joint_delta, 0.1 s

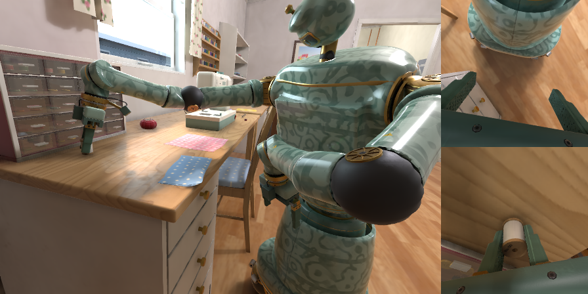R joints 100 19 -42 39 82 -109 36, 794 -298 785, 26 4 -96, -14 99 0, 29. L joints 95 14 -107 124 107 -90 138, 293 20 627, -30 0 -95, 0 100 -1, 110. Torso joints 101. Camera 737 401 983, -48 -83 -28, -87 48 6

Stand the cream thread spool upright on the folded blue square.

R521499509508518457526485
